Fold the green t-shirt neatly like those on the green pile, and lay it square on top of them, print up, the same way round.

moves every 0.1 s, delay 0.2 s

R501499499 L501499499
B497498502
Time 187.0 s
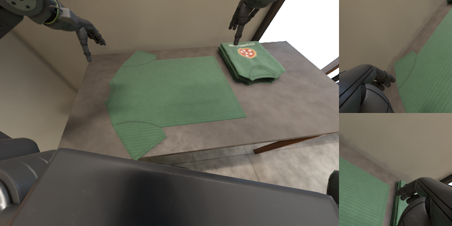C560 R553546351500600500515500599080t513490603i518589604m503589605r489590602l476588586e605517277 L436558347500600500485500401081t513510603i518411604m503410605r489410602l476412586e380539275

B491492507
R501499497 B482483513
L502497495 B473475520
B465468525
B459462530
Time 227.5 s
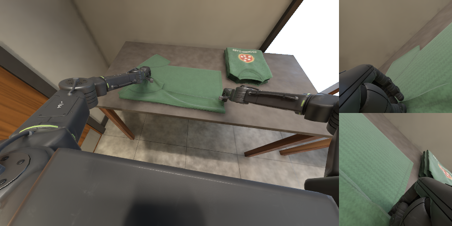C560 R583642357501600506515494599000t518537568i515539604m505537563r491533556l481533550e612557278 L463641408506593536486537408004t513469605i518452605m504453605r489452602l477450592e423576311

hold
hold
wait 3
R498499499 L499499499
hold
hold
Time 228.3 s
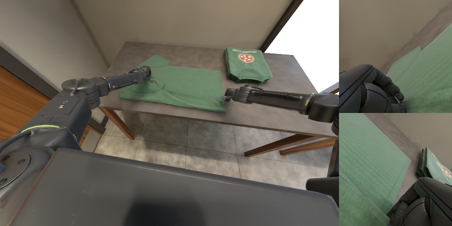C560 R587642357501600505515495599000t518537568i515539604m505537563r491533556l481533550e613555277 L464641409506593537486538409004t513469605i518452605m504453605r489452602l477450592e425577312

hold
hold
R501498502 L500499504501500500500
R503498506 L501498509502500500500
R504498509 L501498513503500499500
R504499510 L501498514504500499500
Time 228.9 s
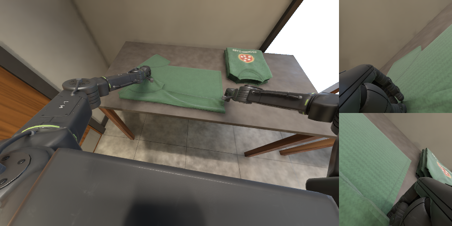C560 R586642358501600505515495599000t518537568i515539604m505537563r491533556l481533550e613555277 L464641410506592538486538409004t513469605i518452605m504453605r489452602l477450592e425577312

R503499510 L501499515504499499500
R502498509 L502498513504499500500
R499493507e497503503 L503492507500500500500
R495487504499500500500e498500503 L500487499495500501500
R490481503 L498481493490500502500
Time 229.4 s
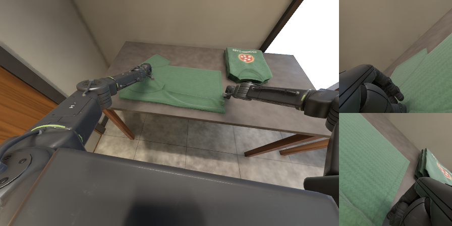C560 R588641362501600505515495599000t518537568i515539604m505537563r491533556l481533550e610555280 L464641417507590542486543411004t513469605i518452605m504453605r489452602l477450592e434579313

R487477503498500500500 L496479490487500503500e497453514
R485474504498500500500 L496477489485500503500e501452513
R486474504497500501500 L494476489484499503500e501459509
R487476503 L496478489485499503500
R489480502498500501500 L499481489488500502500
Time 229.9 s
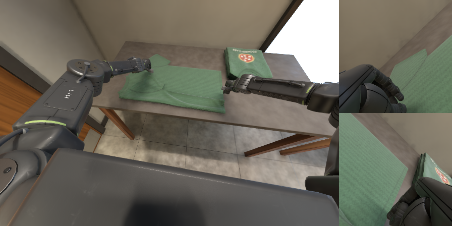C560 R584632364501600502515498599000t518537568i515539604m505537563r491533556l481533550e610552281 L464632415504596528485528405004t513469605i518452605m504453605r489452602l477450592e433565318

R493487501 L500487491492501501500
hold
hold
hold
hold
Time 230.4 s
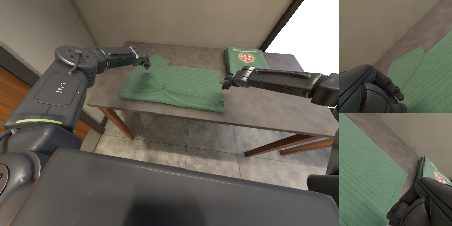C560 R580626365500600500515500599000t518537568i515539604m505537563r491533556l481533550e609547282 L463626412502599514485514402004t513469605i518452605m504453605r489452602l477450592e432556319

hold
hold
L500499496
hold
hold
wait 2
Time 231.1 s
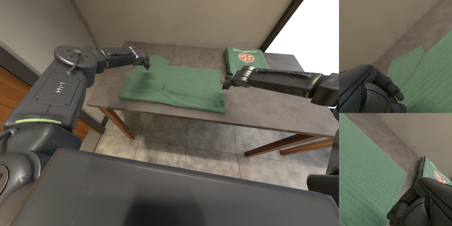C560 R580626365500600500515500599000t518537568i515539604m505537563r491533556l481533550e609547282 L463627411502599514485514402004t513469605i518452605m504453605r489452602l477450592e431555319

B505502498
B513506494
R499500500 B522510490
B530513487
B538516484
B545519480
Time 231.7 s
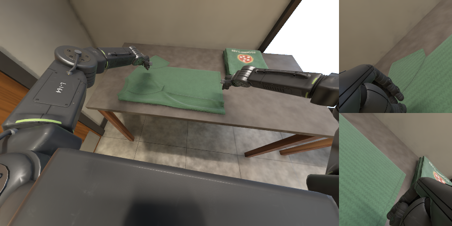C560 R580626366499600500515500599000t518537568i515539604m505537563r491533556l481533550e608548284 L463626412502599514485515402004t513469605i518452605m504453605r489452602l477450592e431556320

B549521478
B551522477
B551522478
B550522478
B548521479
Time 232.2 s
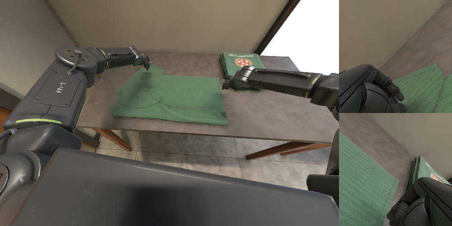C560 R580626365500600500515500599000t518537568i515539604m505537563r491533556l481533550e609548282 L463627411502599514485514402004t513469605i518452605m504453605r489452602l477450592e432556319

B543518481
B537515484
B529513487
B520509491
B511505495
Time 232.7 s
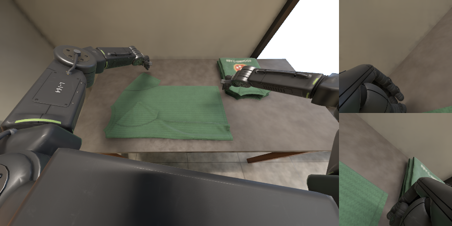C560 R580626365500600500515500599000t518537568i515539604m505537563r491533556l481533550e609547281 L463627411502599514485514402004t513469605i518452605m504453605r489452602l477450592e432555318

hold
hold
hold
hold
L500501499
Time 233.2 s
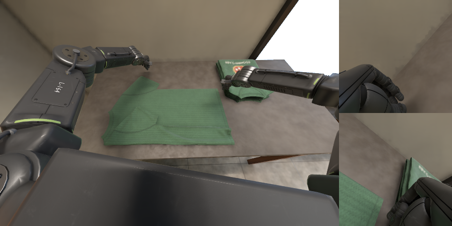C560 R580626365500600500515500599000t518537568i515539604m505537563r491533556l481533550e609547282 L463626411502599514485514402004t513469605i518452605m504453605r489452602l477450592e431555319

hold
hold
hold
hold
Rt500500506i499508502m500500503
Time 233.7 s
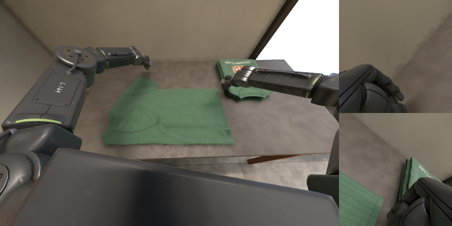C560 R580626365500600500515500599000t518537568i515539604m505537563r491533556l481533550e609547282 L463627411502599514485514402004t513469605i518452605m504453605r489452602l477450592e432555319

Rt498494523i498524504m499501517r500499511l501498505
Rt496475535i500538502m498519535r499506531l500500522
Rt495456528i502539498m498547537r498537544l497521538
Rt497461512i502523497m499544522r498552533l494551531
Rt499476500i502515496m500529506r499543513l495552512
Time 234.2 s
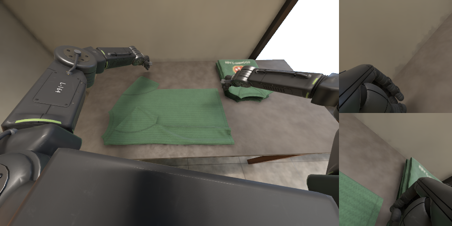C560 R580626365500600500515500599007t516531591i513562608m504539583r492532570l482530559e609547282 L463627411502599514485514402004t513469605i518452605m504453605r489452602l477450592e431555319

Rt500490498i503509498m500515500r500522500l499530497
Rm500508500r500511498l501511495
Rl500505497
R499500499t500502501i500497501m500497500r500498499l500497501 Lt500503500i500498500m500497500r500497500l500497500
R497503502500498500500t500508501i500491501m500491500r500490500l500492504 L497503496499498500500t500508500i500492500m500492500r500492500l500492500
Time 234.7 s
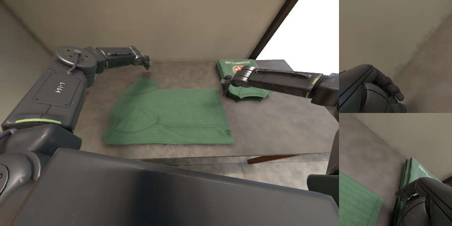C560 R580626365500600500515500599080t513490603i517587605m503588606r489587603l477584588e609547282 L463627411502599514485514402004t513469605i518452605m504453605r489452602l477450592e431555319

R495507506500497500500t500512501i500487501m500489500r500488500l500488504 L493507495498497500500t500513500i500487500m500487500r500490500l500490500
R493512511500495500500t500511501i500490500m500489500r500488500l500488502 L488512493496495500500t500514500i500486500m500486500r500487500l500487500
R491516514500494500500i500491499m500488499r500488500l500494501 L486514491495494500500r500490500l500490500
R490517515500493500500t500504499i500491500m500488500r500489500l500496500 L485516490495493501500
R489518514501493499500t500504498i500495500m500495500r500495500l500497500 L484516490495493501500
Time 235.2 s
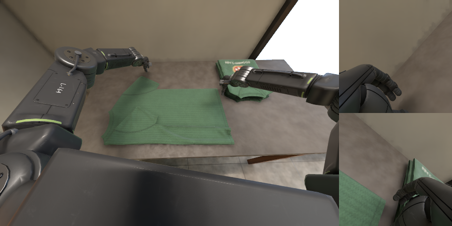C560 R579628367500600500512500599063t513500606i518575606m503578605r489576602l477571592e607549284 L461629411502599512488512401029t513481605i518440606m504440605r489441602l477439592e431556319

R489517514501493499500t500507499i500495500m500495500r500497500 L484516491495493501500
R489516514501494500500i500500499m500499500 L484515492495494500500
R491514513501495500500t500508500i500493499m500495499 L486513493495494500500
R493512511501495500500t500502500i500499500m500499500r500499500 L488511493496495500500
R496508506t500506500i500498500m500498500 L492507494
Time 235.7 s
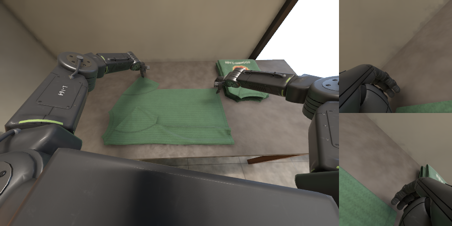C560 R574636374500600499501501600044t513509604i518566605m503566605r489566602l477567592e599555290 L454636407501600504498504400038t513486605i518436605m504435605r489435602l477433592e430560318

Rt500501500i500502500m500501500
Ri500501500
hold
hold
hold
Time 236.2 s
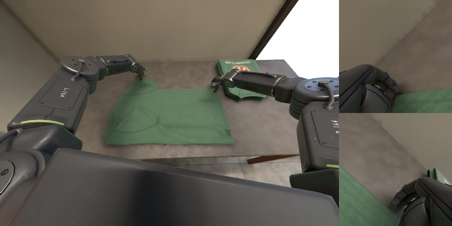C560 R572640378500600500497500600038t513514604i518565605m503565605r489565602l477566592e595558292 L451640406500600500503500400038t513486605i518436605m504435605r489435602l477433592e430562317

hold
hold
R500499497 L501498499
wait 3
R500502498 L500501496
R500504498 L500504495
R500507498 L500507494
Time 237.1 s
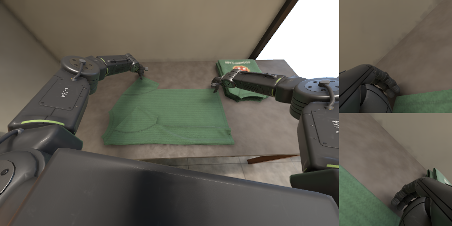C560 R573640377500600500497500600038t513514604i518565605m503565605r489565602l477566592e596558292 L451639406500600500503500400038t513486605i518436605m504435605r489435602l477433592e431562318

R500508498 L500508494
R500508498 L500508494
R499506498 L500506494
R499504497 L500503495
Re495500503
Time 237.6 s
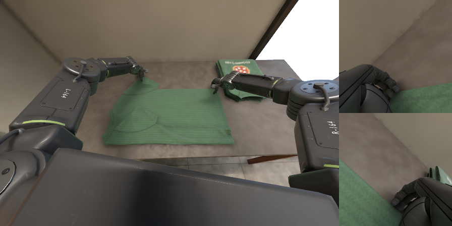C560 R573643377500600500497500600038t513514604i518565605m503565605r489565602l477566592e595560292 L451643404501600500503500400038t513486605i518436605m504435605r489435602l477433592e430563317

R500502498
hold
hold
Rt500502500i500498500m500498500r500497500l500499500 Lt500497500i500503500m500502500r500503500l500502500
Rt500504500i500496500m500496500r500495500l500497500 Lt500495500i500505500m500505500r500505500l500504500
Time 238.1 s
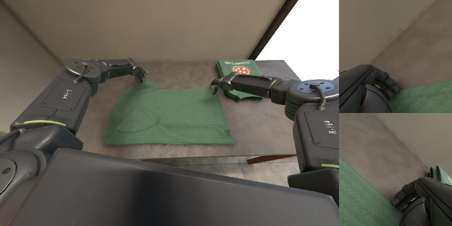C560 R573644377500600500497500600037t512515604i518565605m503565605r489565602l477566592e594560293 L451644404500600501503501400038t513485605i518435605m504435605r489435602l477433592e431564318

Ri500496500r500495500l500496500 Li500505500r500505500
Rt500504500i500496500m500496500 Lt500499500i500501500m500502500r500504500l500504500
Rt501507499m500499500r500496500l500495500 Lt501485496i500508498m500503499r500505500l500506500
Rt502522495i500490498m500495499l500495500 Lt502472490i500515496m500506498
Rt504534487i500483495m500491498r500497500 Lt503468487i499517495m500508498r500503500
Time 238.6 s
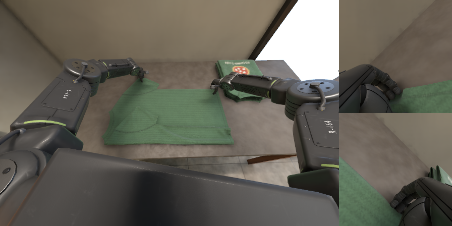C560 R573644377500600500497500600030t512517604i518560605m503560605r489560602l477562592e594560293 L451644404500600500503500400030t513482604i518440605m504440605r489441602l476439592e431564318

R500502499t504531486i499483494m500490497r500496500l500496500 Lt502483493i500510497m500506499r500504500l500504500
Rt501513495i499491498m500494499r500495500l500495500 Lt501497500i500505499m500503500r500504500l500505500
Rt500502500i500494499m500497500r500495500l500495500 Lt500501502i500503500m500500501r500504500
Rt500498502i500496500r500496500l500496500 Lt500504502i500502500r500504500l501504500
Rt500496502i500497500m500498500r500496500l500496500 Lt499506503i500502500m500500501
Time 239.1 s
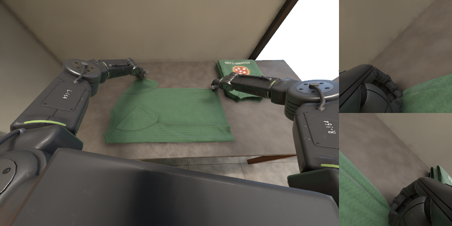C560 R573644377500600500497500600001t514539599i517551604m503553604r489553602l477555592e594561293 L451644404500600500503500400000t514461599i518450604m504448603r489448602l476446592e431564317

Rt500501500i500494499m500497500r500497500 Lt500500501i500504500m500501501r500503500l500503500
Rt502514494i500488496m501494498l500498500 Lt502486494i499509497m500504499
Rt502520490i499486494m501492497r500498500 Lt504476486i499515493m500508497r500502500
Rt502518491l500498500 Lt503479489i499513494m500507498l500502500
Rt502515493i499487495m500493498r500498500 Lt502486493i500512495m500504499r500501500
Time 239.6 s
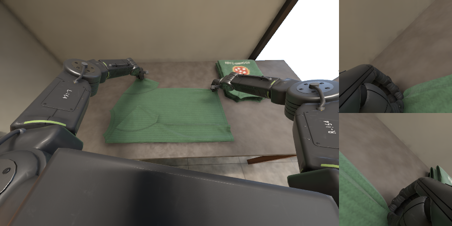C560 R573644377500600500497500600000t514538601i518550605m504551604r489548602l477550592e594561293 L451644404500600500503500400000t513462601i517452604m504450603r489452602l477450592e431564317

Rt501512495i501488496m500494498l500498500 Lt501494498i500508498m500503500r500502500l500502500
Rt501508497i501490497m500495499r500498500 Lt501500501i500505499m500501501r500502500l500502500
Rt500504499i500492498m500496499l500499500 Lt500503502i499503500r500502500
Rt499501500i500494498m500497499l500499500 Lt500505503i500502500r500502500l500502500
Rt499499501i500496499r500499500 Lt500506503i500501500m500499501r500502500
Rt499497501i500497499m500498499 Lt500506503
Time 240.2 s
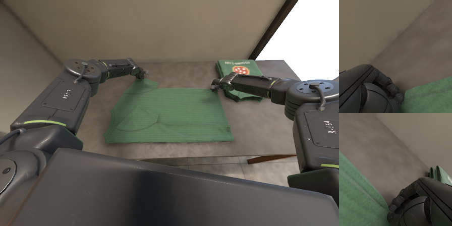C560 R573644377500600500497500600000t514537601i517550605m503550605r489545602l476547592e594561293 L451644404500600500503500400000t513458600i517455604m503453604r489455602l476453592e431564317

Rt499496502m500499500 Lt500505502i500499500r500501500l501501500
Rt500505498i500493498m500497499 Lt501495499i500504499m500501500
Rt502518491i499487495m500493497 Lt503483491i499511495m500505498r500501500
Rt504529482i499481491m501490495l501499500 Lt505472482i499517491m500508496l500501500
Ri499481491 Lt505474482i499517491m501508496r500501500
Ri500480491r500499500 Lt506477484
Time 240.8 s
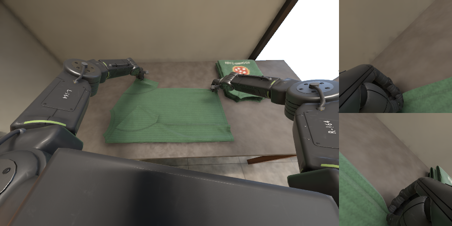C560 R573644377500600500497500600000t514536602i518548605m503549605r489545602l476546592e594561293 L451644404500600500503500400000t512459601i518456604m503454604r489457602l477455592e431564317

Rt504528482m500490495 Lm501508497l500501500
Rt504529482i500479490m500489495r500499500l500499500 Li499515492r500501500
Lt506477484
Rr500499500 Li499515492
hold
hold
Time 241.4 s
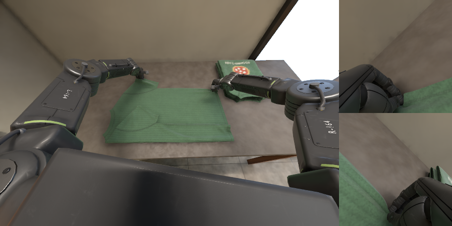C560 R573644377500600500497500600000t514537602i517549605m505549605r489543602l477545592e594561293 L451644404500600500503500400000t512455600i518460603m504455604r489459602l477457592e431564317

R500498497501500500500 L500492496501500500500l500501500
R500495496502500500500 L500484493503500500500
R501492494503500500500l500499500 L500476490504500500500e475482496
R501489492504500500500 L500472485506500500500e469484493
R500488491505500500500i500478490 L500468481507500500500e466484489
R500487491506500500500 L500465478507500500500
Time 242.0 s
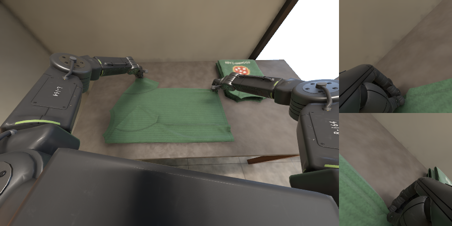C560 R573642376500600503497497600000t514537602i517549605m505549605r489543602l477544592e596559292 L451638402500600504503504400000t512455600i517460603m503455604r489459602l477458592e426559316

R500489490506500500500m499488495r500499500 L500466476507500500500
R500489489507500501500t504529481 L500467473508500500500r500499500l500498500
R500489489507500501500 L500468471508500500500
R500488489507500501500t504529481i500477489m502489495r500499500l500499500 L500469468508500500500
R500489487507500500500 L499471467508500500500
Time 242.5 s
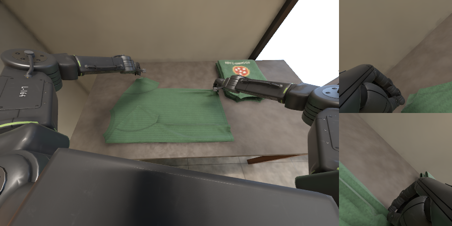C560 R573637373500599512497488599000t514538602i516549606m502546605r489542602l477544592e603559287 L451624393500599516503516401000t512455600i517460603m503455604r489459602l477457592e410552310

R500490486507500500500 L499472466508500500500
R500491486507500500500e513503486 L500474465508500500500e477494480
R501491486507500500500t503529481 L500476463508500500500e479495480
R500491486507500501500 L501479463508500501500
R500492486506500501500 L501480464507500501500
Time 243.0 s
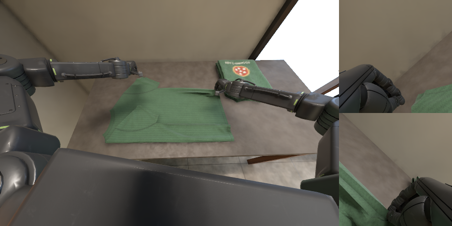C560 R573632368500597523497477597000t515538602i517549606m505546605r489541602l477543592e610560280 L451611379500596529503529404000t512455600i517460603m503455604r489458602l477456592e397548301

R501494487506500500500 L501483465506500500500m501508496
R501495488505500500500 L501486466506500500500
R500497489505500500500 L501490469505500500500
R500497490 L501493473504500501500
L501497482
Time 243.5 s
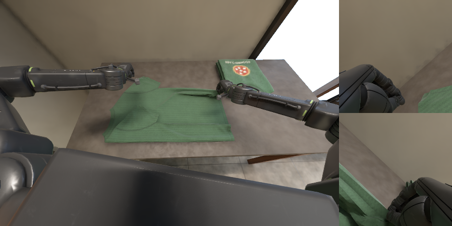C560 R573629363500595531497469595000t515538602i517549606m505546605r489541602l477543592e615562273 L452602364499592540503540408000t512456600i517460603m504455604r489458602l477456592e389547292

R501499496501500500500 L500499491501500500500
hold
hold
hold
hold
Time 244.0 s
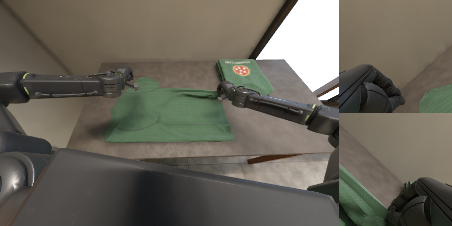C560 R573628361500594534497466594000t515538602i517549606m505546605r489541602l477543592e617563270 L452601359499591542503542409000t512456600i517460603m504455604r489458602l477456592e387548289

hold
hold
L500500500
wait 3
R500501503498500500500 L500505506498500500500t505478485e505497507
R500503508496500500500 L501511514496500500500t503490494i499504498m499500499r500493501l499493501
R500504511495500500500 L502517522494500500500t501517504i501484503m499488501r499481501l499485502
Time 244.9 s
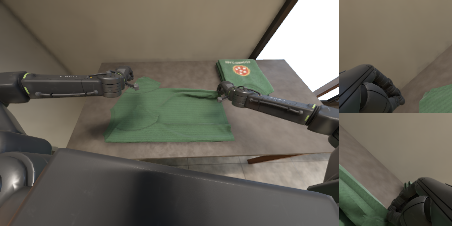C560 R573628361500594534497466594000t515538602i517549606m505546605r489541602l477543592e617563270 L452601359499591542503542409000t512456600i517460603m504455604r489458602l477456592e387548289

R500504512495500500500 L502520525493500500500t501533505i501472503m499477502r500474500l500475500
R500503511495500500500 L502522528492500500500t502535505i500476502m500480502r501481499
R499503511495500500500 L501523531491500500500t501524501i500483499m500485500
R499503511494500500500 L502525533490500500500i500492499r500494499l501494498e524500525
R499504511494500500500 L502527535489500500500e528502526
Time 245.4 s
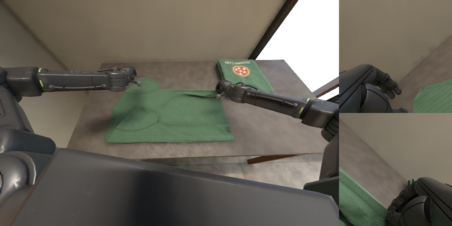C560 R573631365499596527497473596000t515538602i517549606m505546605r489541602l477543592e613562275 L452610368499594534503534406034t513482605i518436606m503435606r489434603l476433593e392549295

R500504511494500500500 L503528536489500500500m500499500e531502527
R501503510495500499500 L503528536489500500500l500499500e534505526
R500503508495500499500 L503527535490500500500e536507525
R500503506495500500500 L503526534491500500500e538509523
R500506505495500500500 L503525531492500500500
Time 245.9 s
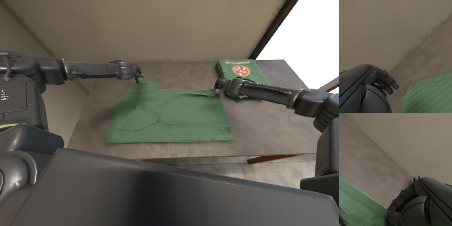C560 R573633370499598518497482598000t515538602i517549606m505546605r489541602l477543592e608559282 L453622383500599517503517401052t513493604i518428605m503428605r489428602l477427591e404550306

R501506506495500500500 L503522529492500500500
R501508506494500499500 L502519525493500500500
R500508507493500500500 L502515521495500500500
R500508507493500499500e483503513 L501513513497500500500
R500507507494500500500 L500511505
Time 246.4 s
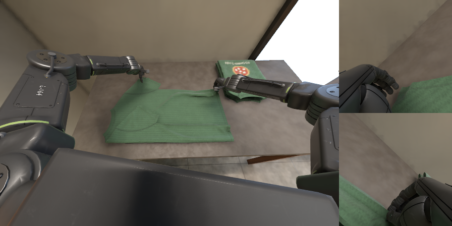C560 R573637373500599510497490599000t515538602i517549606m505546605r489541602l477543592e603557287 L454635397500600503503503400053t513493604i518428605m503428605r489428602l477427592e419556315

R500506505495500500500 L499511500
R499504504496500500500 L500510498
L500508498
hold
hold
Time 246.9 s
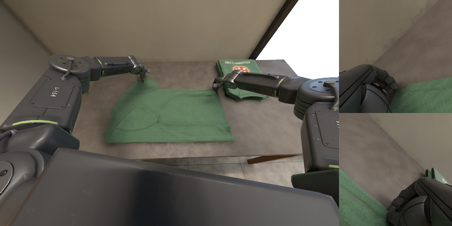C560 R573640376500600501497499600000t515538602i517549606m505546605r489541602l477543592e597557291 L455639400500600500503500400053t513493604i518428605m503428605r489428602l477427592e425560316

L500499498
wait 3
L500501497
L500503497
L500506496
L501508495e505503501
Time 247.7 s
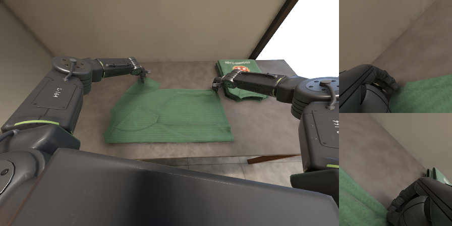C560 R573640377500600500497500600000t515538602i517549606m505546605r489541602l477543592e596558292 L455641400500600500503500400053t513493604i518428605m503428605r489428602l477427592e426561316

L501508495
L501506495
hold
Li500501500
Lm500501500
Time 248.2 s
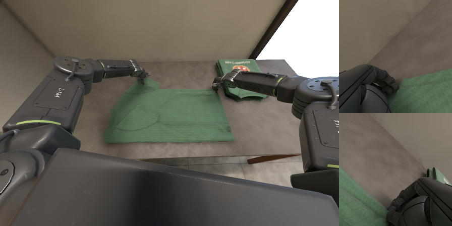C560 R573639377500600500497500600000t515538602i517549606m505546605r489541602l477543592e596557292 L455643400500600500503500400053t513493604i518428605m503428605r489428602l477427592e426561317

hold
Lt500500501
Lt500496500i500504500m500503500r500503500l500503500
L499504497t500495500i500506500m500505500r500505500l500506500
Lr500505500
L499504498t500495500i500506500m500505500r500505500l500504500
Lm500504500r500504500
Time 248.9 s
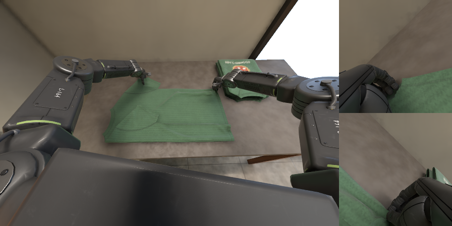C560 R573639377500600500497500600000t515538602i517549606m505546605r489541602l477543592e596557292 L455643399500600500503500400049t512491604i518430605m503430605r489430602l477430592e426561317

Lt500495500i500505500m500504500
Lt501493499m500501500r500504500l500503500
Lt502477496i500511499m500505500l500504500
Lt504464489i499519496m500509498r500504500l500504500
Lt503469489i499519496m500510498r500504500l500504500
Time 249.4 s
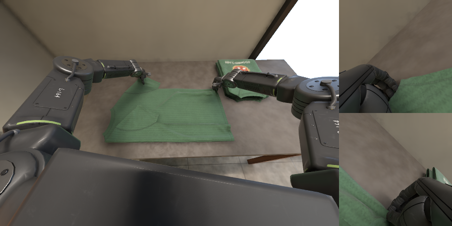C560 R573639377500600500497500600000t515538602i517549606m505546605r489541602l477543592e596557293 L455643399500600500503500400040t512487604i518435605m503436605r489436602l477435592e426561317

Lt502479490i500516496m500511498r500507500l500507500
Lt502485492i500513496m500509498r500507500l500507500
L499503497t501487493i500513496m500507499r500507500l500507500
Lt501491496i499511497r500506500l500505500
Lt500497500i499507499m501502501l500504500
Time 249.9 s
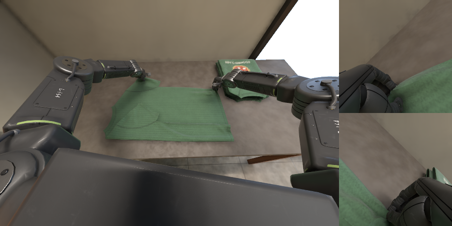C560 R573639377500600500497500600000t515538602i517549606m505546605r489541602l477543592e596557292 L455643399500600500503500400000t515461599i518449603m503448603r489445602l477444592e426562317

R499500499 Lt499501502i500505500r500503500l500503500
Lt499504503i500504500r500503500l500503500
Lt499505502i500503500m500501500
Lr500502500l500502500
Lt499504502i500500501m500500501r500502500
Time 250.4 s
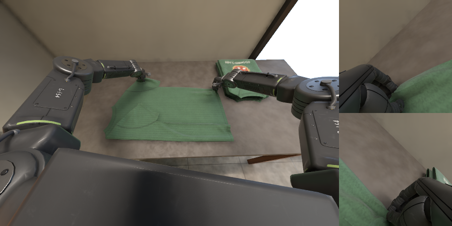C560 R573639377500600500497500600000t515538602i517549606m505546605r489541602l477543592e596558292 L455643399500600501503501400002t514464601i518450604m504450604r489452602l476450592e426562317

Lt500493498i500505499m500502500
Lt502480491i500511496m500506498
Lt504470482i499518492m500510496r500502500l501502500
hold
Lt504471482
Lt504470481i498519491m501508496r500502500l500502500
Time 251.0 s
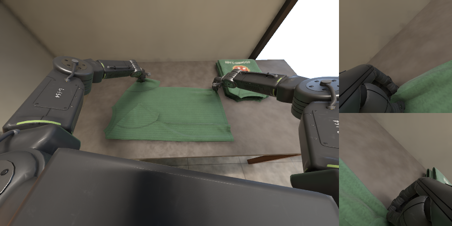C560 R573639377500600500497500600000t515538602i517549606m505546605r489541602l477543592e596558292 L455643399500600501503501400000t514465602i518453604m503453604r489455602l477453592e426561317

Lm501509496
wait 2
R500497498501500500500 L500497496501500500500l500501500
R500495497502500500500 L500490494503500500500t504470481
R500493496504500500500 L500481491504500500500i497520491r500501499
R500491494505500500500 L499474488505500500500t504470481m500509496
